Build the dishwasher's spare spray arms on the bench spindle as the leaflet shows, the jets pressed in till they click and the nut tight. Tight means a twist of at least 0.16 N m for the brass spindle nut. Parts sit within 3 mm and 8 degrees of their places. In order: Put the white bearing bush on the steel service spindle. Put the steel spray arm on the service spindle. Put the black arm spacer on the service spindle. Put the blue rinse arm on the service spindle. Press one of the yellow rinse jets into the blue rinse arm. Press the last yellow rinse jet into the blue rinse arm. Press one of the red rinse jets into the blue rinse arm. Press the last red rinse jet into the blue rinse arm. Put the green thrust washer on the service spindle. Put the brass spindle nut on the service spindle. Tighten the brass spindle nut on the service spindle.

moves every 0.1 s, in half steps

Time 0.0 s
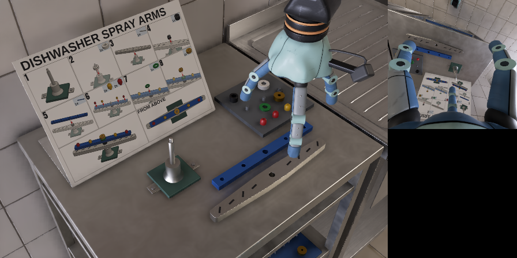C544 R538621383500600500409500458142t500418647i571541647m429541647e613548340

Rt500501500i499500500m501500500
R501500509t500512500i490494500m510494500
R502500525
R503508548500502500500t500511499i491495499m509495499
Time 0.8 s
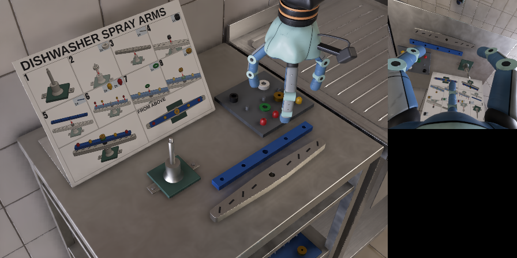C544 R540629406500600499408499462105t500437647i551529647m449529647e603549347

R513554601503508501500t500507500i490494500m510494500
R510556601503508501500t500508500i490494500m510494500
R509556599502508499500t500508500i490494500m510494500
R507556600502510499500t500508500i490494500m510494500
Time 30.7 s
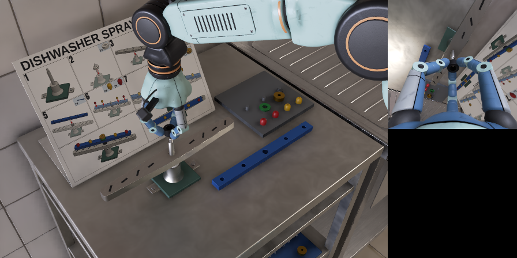C544 R486659413500600500439500579018t500485645i515509646m484509646e559575370

R503520501t500510495i484492491m516493491
R502526499
R499528498
R502524499
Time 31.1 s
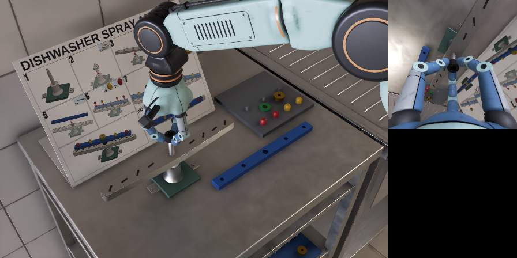C544 R487664413500600500439500579018t500485645i515509646m485509646e558576371

R500518500
R500510500
hold
hold
hold
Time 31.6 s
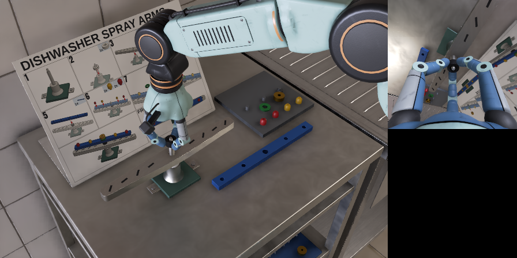C544 R487666413500600500439500579018t500485645i515509646m485509645e558577371

R500510500
R500522500
R500528500
R500530500
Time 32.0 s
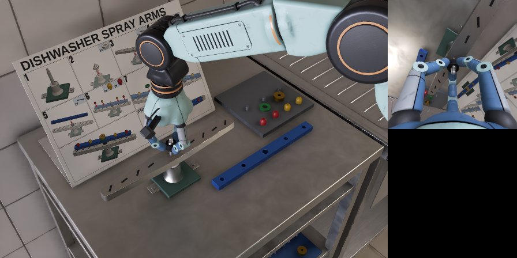C544 R487670413500600500439500579018t500485645i515509646m485509645e557578372

R500526500
R500518500
hold
hold
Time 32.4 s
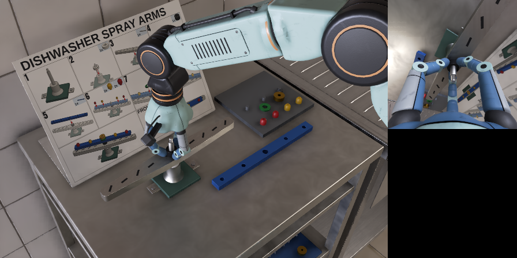C544 R487674413500600500439500579018t500485645i515509646m485509645e556579372

hold
Rt500505498i491496496m508496496
Rt500501500i499500500m501500500
R501500502t500498500i502501500m498501500
Rt500496500i504502500m497502500
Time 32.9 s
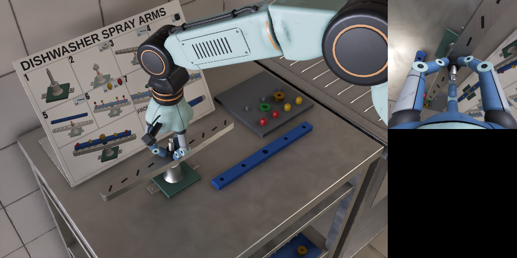C544 R487674413500600500439500579021t500483646i517510646m483510646e556579372

R500500500t500488500i509505500m491505500
Rt500475500i522513500m478513500
Rt500475501i525514500m477513501
Rt500483500i519511500m482510500
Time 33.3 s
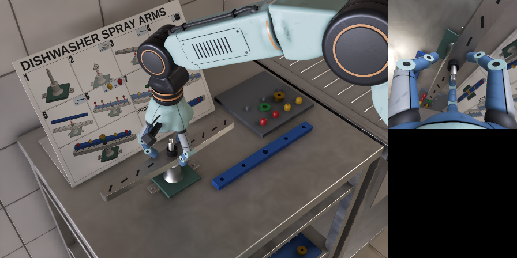C544 R487674413500600500439500579068t500459647i537521646m464521646e556579372

Ri511507500m489506500
Rt500498500i501501500m493504500
Ri498499500
Ri496498500m498501500
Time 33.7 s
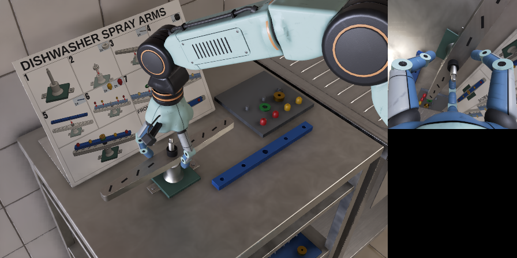C544 R487674413500600500439500579080t500455647i541524646m456525646e556579372

R501492502
R502480503m501499500
R507456503m504498500
R514428500m505497500
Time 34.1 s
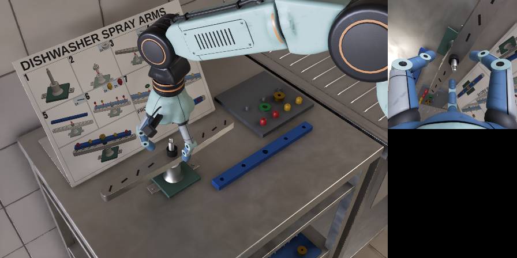C544 R488667413500600500439500579077t500455647i539523646m458524646e558577372

R530416507
R553424516
R574452526
R587488532
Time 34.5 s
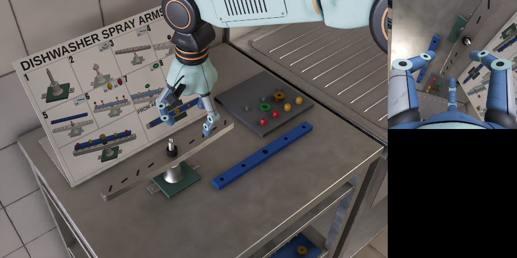C544 R501654417499600500439500579075t500455647i539523646m461523646e568568369

R590516533
R590536533
R585548529
R583558525
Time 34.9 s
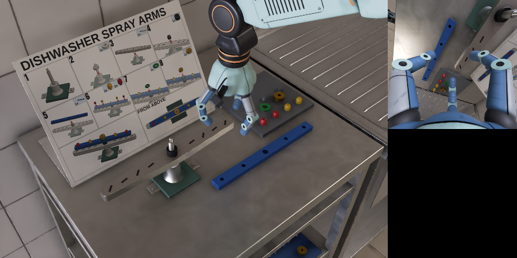C544 R520662424500600500439500579074t500455647i539523646m461523646e578564370

R579562523
R578564521
R571562518
R557558515
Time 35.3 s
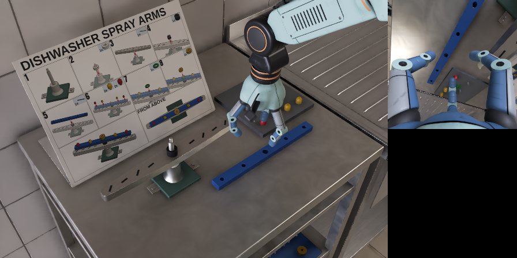C544 R536676428500600499439500579074t500455647i539523646m461523646e582563374

R540546510
R522530505
R509516503
hold
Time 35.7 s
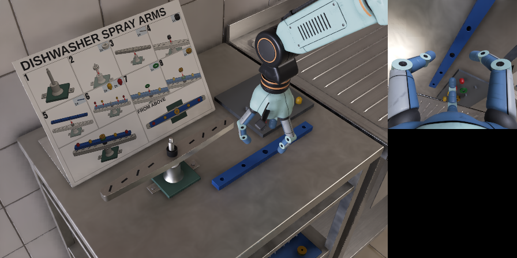C544 R541682430500600500439500579074t500455647i539523646m461523646e582565376

hold
hold
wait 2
R500516500
R500534500
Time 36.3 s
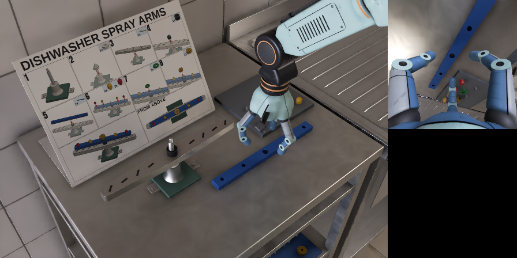C544 R541684430500600500439500579074t500455647i539523646m461523646e582565377

R500542500
R499542503
R501536502
R502524499
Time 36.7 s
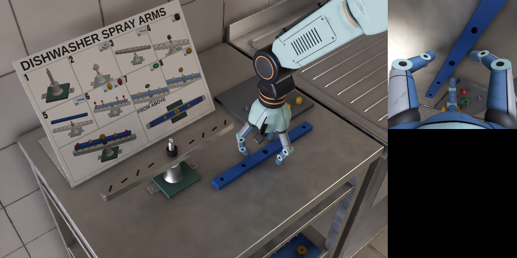C544 R541693430500600500439501579074t500455647i539523646m461523646e579569381

R502512499
hold
R500500500
R500498500500498500500
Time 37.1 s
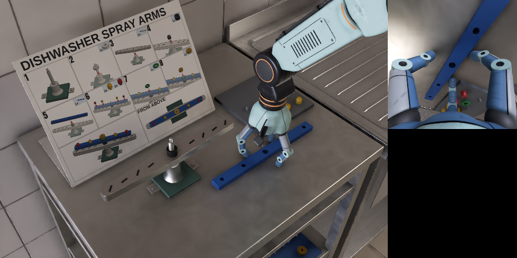C544 R541694430500600500439500579074t500455647i539523646m461523646e579570381

hold
R500500500
Rt500511500
Rt500508503
Rt500515500
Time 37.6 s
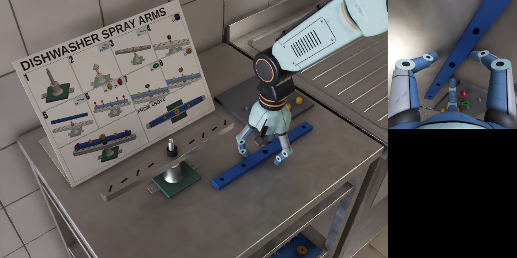C544 R541693430500600500439500579070t500462647i539523646m461523646e579570381

Rt500516498
Rt500518496
Rt500516497
Rt500515497
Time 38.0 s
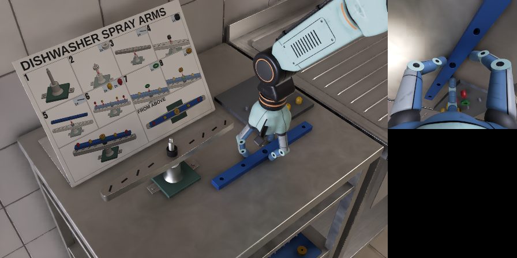C544 R541693430500600500439500579057t500481645i539523646m461523646e579570381

Rt500514496
Rt500513497
Rt500512498
Rt500511498i500497500
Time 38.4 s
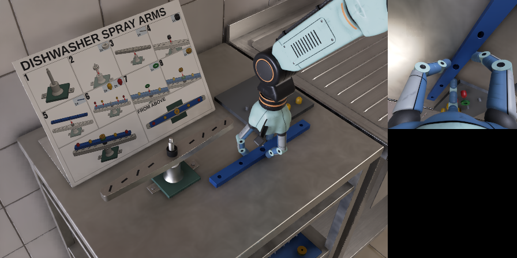C544 R541693430500600500439500579054t500489646i539527646m461526646e579570381

Rt500514496
Rt500514494i500495500
R498500501t500513494i500494500m501494500
R497490499
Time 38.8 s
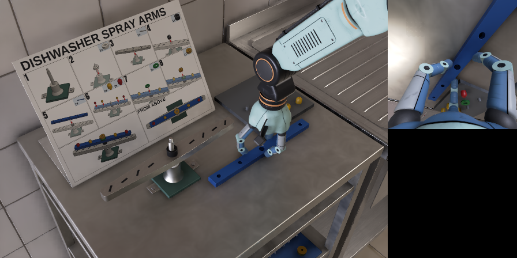C544 R541693430500600500439500579054t500492646i539529646m461529646e579570381

R496476498
R491452497
R482434495
R465420489
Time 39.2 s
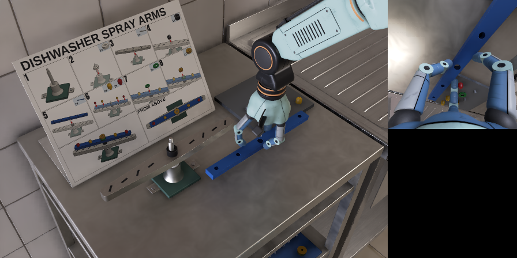C544 R539684429500600500439500579055t500492646i539529646m461529646e581566377

R450416485
R439420480
R433430477500500500500
R423436473
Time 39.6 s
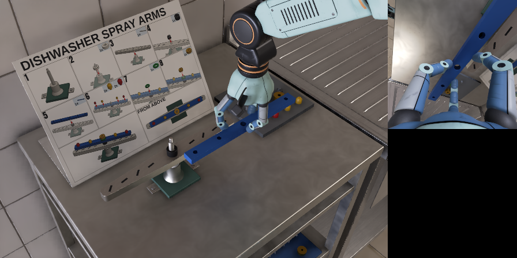C544 R526666425500600500439500579055t500492646i539529646m461529646e580563371

R417438470
R414446470
R412456471
R407472470
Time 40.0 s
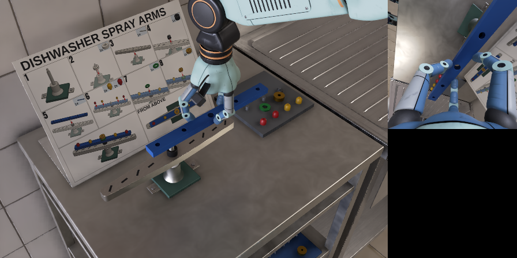C544 R507654418500600500439500579055t500492646i539529646m461529646e573565369

R406488468
R419510474
R437526479
R466530488
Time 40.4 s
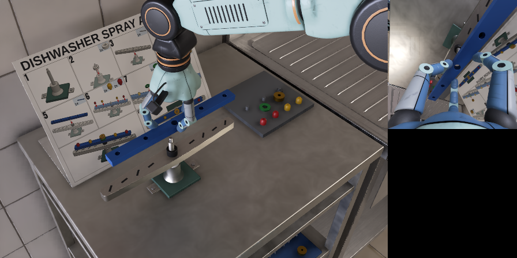C544 R489656412501600500439501579055t500492646i539529646m461529646e562573369

R488522496
R499512498
hold
hold
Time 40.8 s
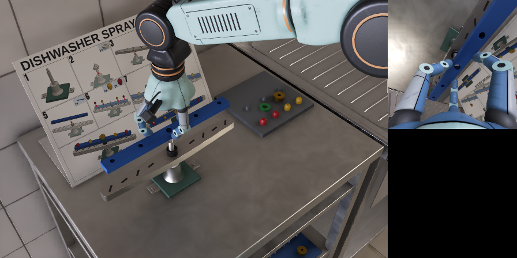C544 R488659412500600500439500579055t500492646i539529646m461529646e560574369

hold
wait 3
R502506499
R502516499497500499500
R502522499
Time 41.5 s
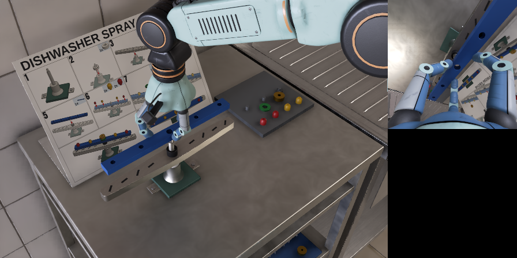C544 R488660412500600499439501579055t500492646i539529646m461529646e560574370

R503524501
R503522501
R500518500
R500510500
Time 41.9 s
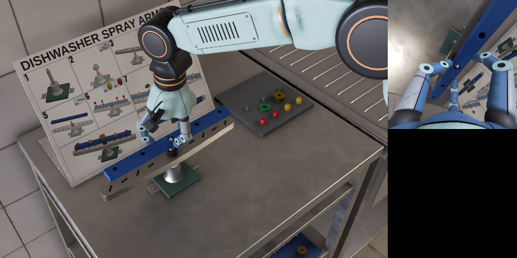C544 R488665412500600499439501579055t500492646i539529646m461529646e559575371

R500504500
hold
hold
R500508500
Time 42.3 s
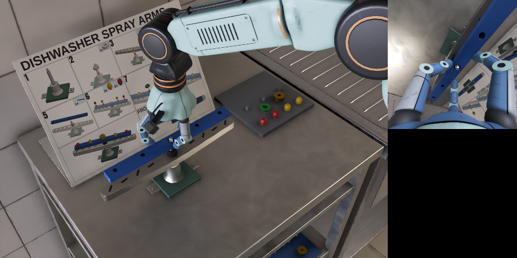C544 R488666412500600499439501579055t500492646i539529646m461529646e559575371

R501516502
R501518502
R502514499
hold
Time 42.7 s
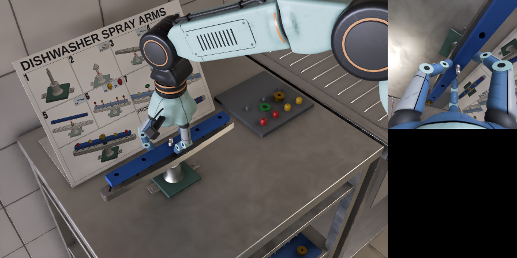C544 R489669412500600499439501579055t500492646i539529646m461529646e559576371

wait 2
R498502501t500509496i499496500m501495500
R497502502t500503499i500498500m500498500
R496502505t500499500i501500500m499501500
R494502506t500497500i503501500m497502500
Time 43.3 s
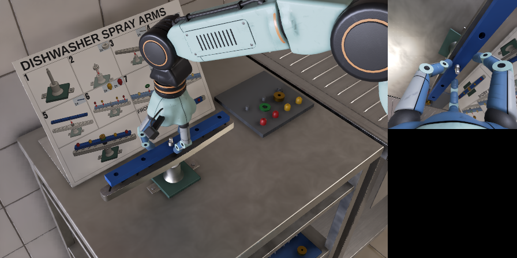C544 R488669412500600499439501579056t500491647i539530646m461529646e558577371

R494502506t500495499i505502500m495503500
R494502506t500474499i516506500m485506500
R496500505t500458497i517505500m483505500
R499498506t500464498i511502500m489501500
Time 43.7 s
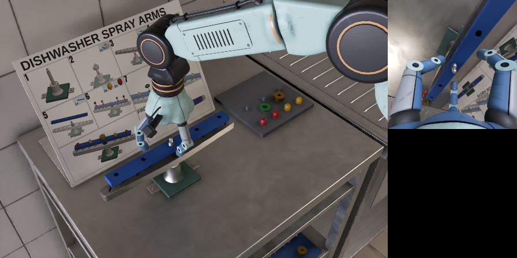C544 R487669413500600499439501579089t500467647i552534647m448534647e557578372

R498496504t500482499i502498500m498497500
R498492504t500497501i495495500m505495500
R497486502t500502501i493494500m507495500
R498480501i492494500m508495500
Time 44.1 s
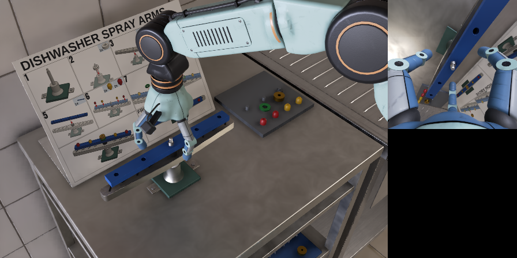C544 R487668414500600499439501579098t500449646i552530647m448530647e557578372

R502470499i492495500m508495500
R502462499m506496500
R500468500
R501480502
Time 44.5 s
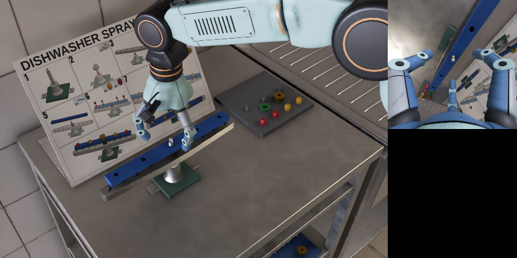C544 R487661414500600499439501579086t500450646i544526647m456526647e559576371

hold
R500498500
hold
hold
hold
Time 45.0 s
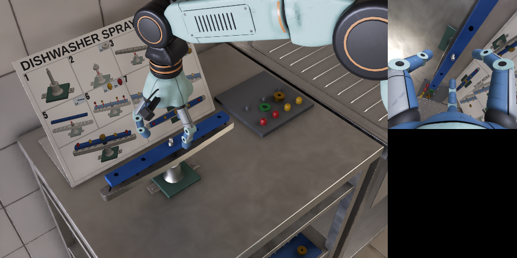C544 R487660414500600499439501579085t500450646i544525647m456525647e559576371

R512492507t500512500i490494500m510494500
R526484519
R553486537t500511500i490494500m510494500
R573490555t500512500i489494500m511494500
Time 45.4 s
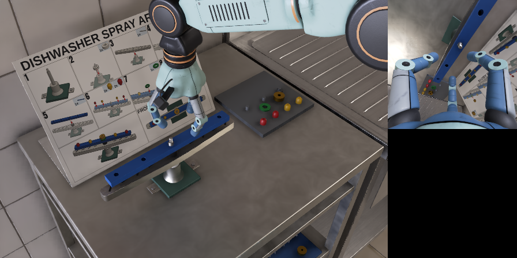C544 R495657420500600499439501579062t500462646i534520647m466520647e563573372

R582498564502502499500t500511500i489494500m511494500
R584506567t500512500i489494500m511494500
R585512562t500502500i496498499m504498499
R588512560500502500500t500510497i487492495m513492495
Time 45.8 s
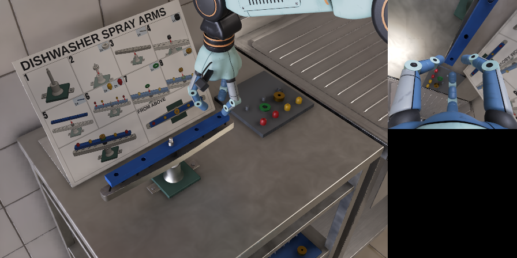C544 R514659434500600499439501580039t500473646i524514646m476514646e572570376

R590514559t500502500i496498499m504498499
R590516559502502499500t500511497i487492495m513492495
R586520559502502499500t500499501i502501502m498501502
R579522561t500504499i495497499m505497499
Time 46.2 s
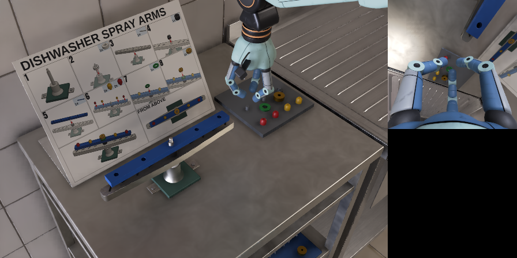C544 R533662447500600499441500580022t500480645i516509644m484509644e580569380

R578526562502502499500t500496502i506503503m494503503
R579530561502504499500
R579538561
R577544560
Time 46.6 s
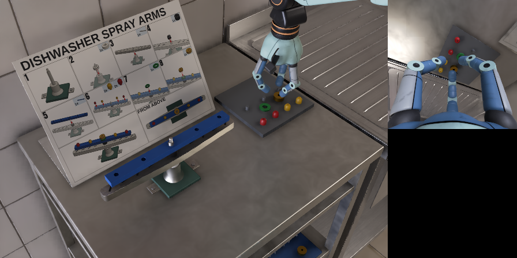C544 R551670461500600500442500582030t500477646i520511646m480511646e585572388

R564548552
R547548536502502499500
R526542519
R512530507
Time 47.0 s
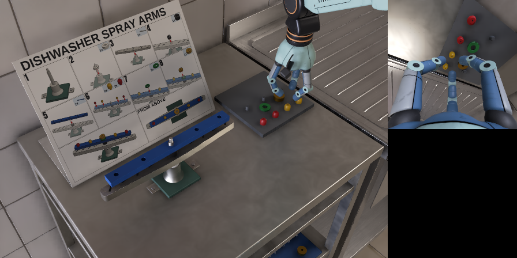C544 R560680467500600500443500582030t500477646i520511646m480511646e588577395

hold
R500502500
hold
R500500500
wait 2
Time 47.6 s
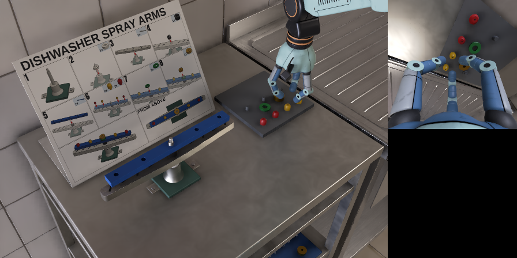C544 R560681467500600500443500582030t500477646i520511646m480511646e588578395

R500516500
R502532499
R500540500
R498540501
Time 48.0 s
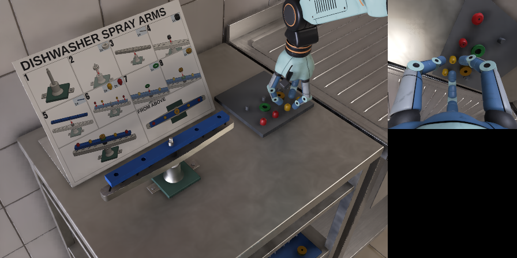C544 R560687467500600500443500582030t500477646i520511646m480511646e587580397

R498534501
R501524502
R501512502
hold
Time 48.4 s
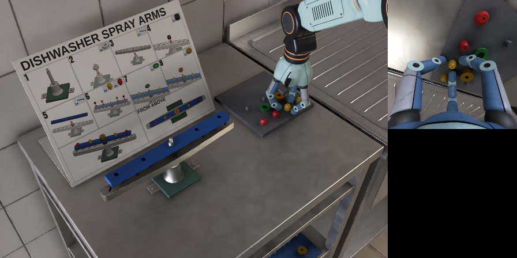C544 R560691468500600500443500582030t500477646i520511646m480511646e586582399

hold
Rt500504500i496498500m504498500
hold
Rt500504500
Rt500504500i496498500m504498500
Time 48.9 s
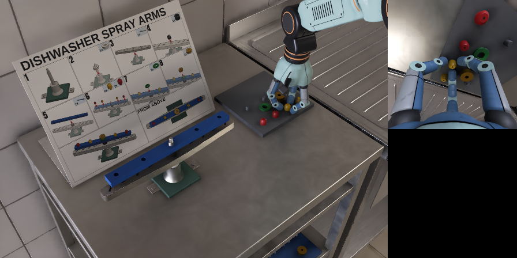C544 R560691468500600500443500582023t500481646i517509646m483510646e586582399

Rt500504500
Rt500504500i497498500m503498500
Rt500504500i497498500m504498500
Rt500504500i497498500
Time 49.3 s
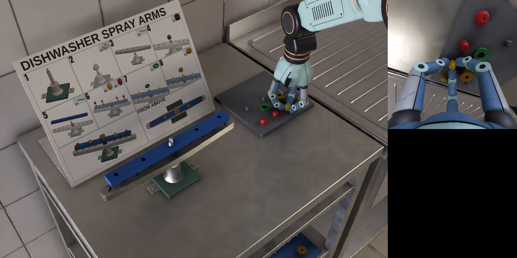C544 R560691468500600500443500582015t500485646i514508646m487508646e586582399

Rt500504500i497498500m504498500
Rt500502499i497499499m503498499
Rt500508496i489494494m510494494
Rt500514492i482490488m517490488
Rt500515491i481489487m519489487
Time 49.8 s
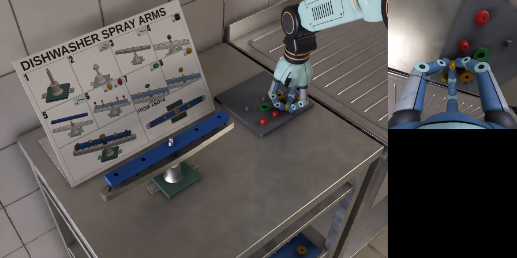C544 R560691468500600500443500582011t500487646i512507646m489506646e586582399

Rt500514492i482490488m518490488
R500502500
Rt500513493
R499496498
R496484498
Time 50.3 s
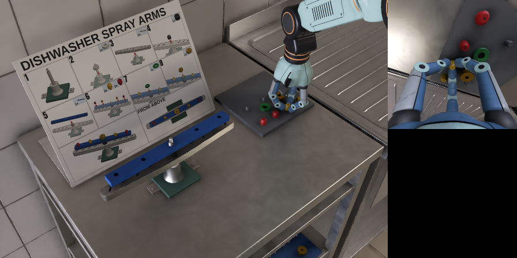C544 R560691468500600500443500582010t500487645i512507645m489506645e586582399

R488470493
R480458484
R466450472
R447442463500498500500
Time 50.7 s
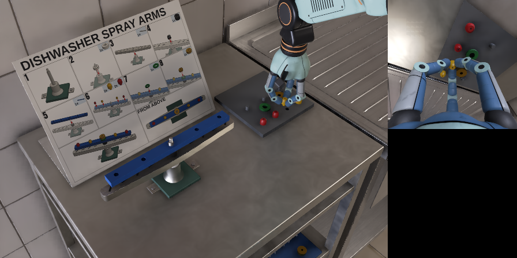C544 R555682464500600500443500582010t500487645i512507645m489506645e585577394

R436442456
R432448446498498501500
R428452444498498501500
R427454445
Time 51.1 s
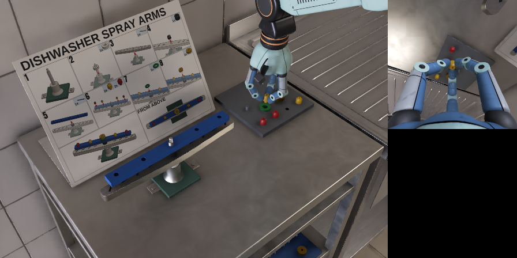C544 R540671453500600500442500581010t500487645i512507645m489506645e582571386

R422458445500498500500
R419462448
R419464448498498501500
R424468444498498501500
